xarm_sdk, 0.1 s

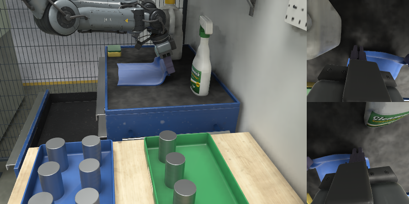R 565 32 1014, 34 -1 -94, -3 -100 0, 5. L 568 207 1014, 34 -1 -94, -3 -100 0, 5. Camera 337 -972 1430, 14 87 -48, 99 -15 2
right.set_servo_cartesian([564.6, 31.7, 1014.4, -180.0, -19.8, -1.5])
right.set_gripper_position(46)
left.set_servo_cartesian([568.2, 206.8, 1013.8, -179.8, -19.8, -2.0])
left.set_gripper_position(48)

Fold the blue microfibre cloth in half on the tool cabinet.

right.set_servo_cartesian([534.6, 31.1, 1038.5, -180.1, -23.0, -1.5])
right.set_gripper_position(61)
left.set_servo_cartesian([537.1, 208.8, 1037.4, -180.0, -23.3, -1.9])
left.set_gripper_position(59)
